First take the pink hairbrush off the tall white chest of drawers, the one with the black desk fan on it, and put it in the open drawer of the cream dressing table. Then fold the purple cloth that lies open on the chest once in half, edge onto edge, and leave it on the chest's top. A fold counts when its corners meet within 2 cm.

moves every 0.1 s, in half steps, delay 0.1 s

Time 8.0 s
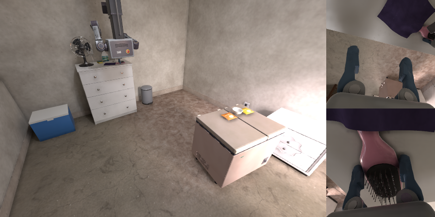C531 R324626822500600500450500587061e362527796 L279567784500600500585500553072e299494724

R509498506
R518496511
R525496516
R528498517
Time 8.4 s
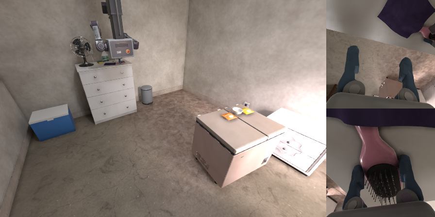C531 R326626823500600500450500587061e363527797 L279567784500600500585500553072e299494724

R528500517
R526500515
R528498517
R529498518
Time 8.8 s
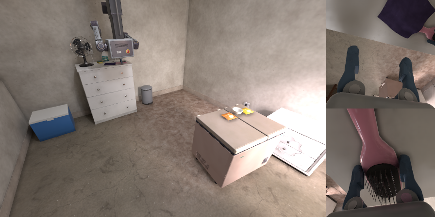C531 R330626825500600500450500587061e365526798 L279567784500600500585500553072e299494724

R526498518
R518498511
hold
R504498502
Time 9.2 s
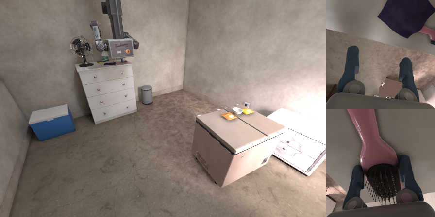C531 R334625828500600500450500587061e367525800 L279567784500600500585500553072e299494724

hold
hold
R509500506
R520500510
R529500515e521496514
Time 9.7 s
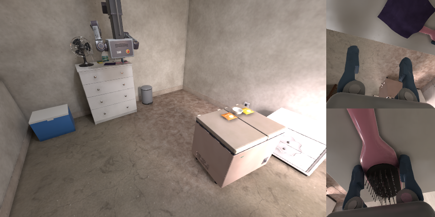C531 R335625828500600500450500587061e367525800 L279567784500600500585500553072e299494724

R532500519
R532500519
R532500519
R532498519
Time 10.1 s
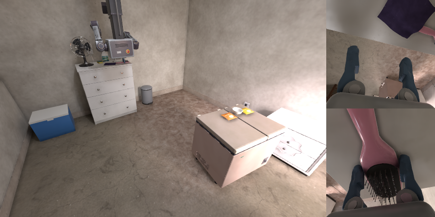C531 R340625831500600500450500587061e371524802 L279567784500600500585500553072e299494724

R533496520
R533496520
R533496517
R533496517
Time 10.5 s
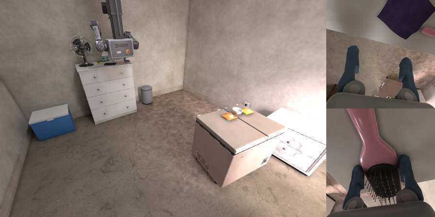C531 R345625834500600500450500587061e373523803 L279567784500600500585500553072e299494724

R533496517
R522498513
R513498508
hold
